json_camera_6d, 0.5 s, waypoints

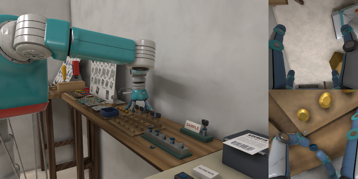R 28 117 1055, 5 97 23, 69 -20 69, 22, tips 0 -18 111, 93 0 111, 0 18 111, -93 0 111. L -712 -164 1263, 0 98 18, 96 5 -26, 126, tips 0 73 123, 73 0 123, 0 -73 123, -73 0 123. Base. Camera 294, 0 -98 -18
{"right": {"position": [0.028, 0.117, 1.055], "rotation": [-0.719, -0.129, 0.683, 0.693, -0.197, 0.693], "gripper": 0.022, "thumb": [0.000, -0.018, 0.111], "index": [0.093, 0.000, 0.111], "middle": [0.000, 0.018, 0.111], "ring": [-0.093, 0.000, 0.111]}, "left": {"position": [-0.712, -0.164, 1.263], "rotation": [0.263, -0.169, 0.950, 0.965, 0.047, -0.259], "gripper": 0.126, "thumb": [0.000, 0.073, 0.123], "index": [0.073, 0.000, 0.123], "middle": [0.000, -0.073, 0.123], "ring": [-0.073, 0.000, 0.123]}, "base": [0.000, 0.000, 0.000]}

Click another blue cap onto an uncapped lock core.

{"right": {"position": [0.029, 0.118, 1.055], "rotation": [-0.719, -0.129, 0.683, 0.693, -0.198, 0.693], "gripper": 0.008, "thumb": [0.000, -0.010, 0.112], "index": [0.096, 0.000, 0.108], "middle": [0.000, 0.010, 0.111], "ring": [-0.097, 0.000, 0.108]}, "left": {"position": [-0.712, -0.164, 1.263], "rotation": [0.263, -0.169, 0.950, 0.965, 0.047, -0.259], "gripper": 0.126, "thumb": [0.000, 0.073, 0.123], "index": [0.072, 0.000, 0.123], "middle": [0.000, -0.073, 0.123], "ring": [-0.073, 0.000, 0.123]}, "base": [0.000, 0.000, 0.000]}
